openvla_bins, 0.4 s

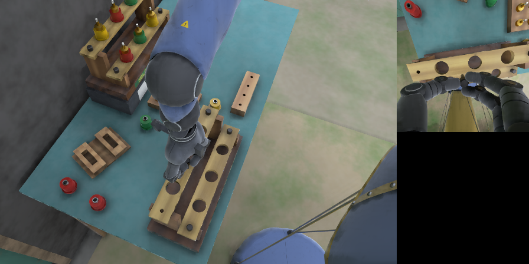R -29 83 775, 2 47 88, 57 -73 37, 4, tips 0 -16 158, 15 14 160, -15 8 159. Base. Camera 944, 2 -50 -86

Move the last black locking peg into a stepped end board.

92 178 90 131 114 101 0 128 128 128 128 128 128 128 128 128 128 128 128
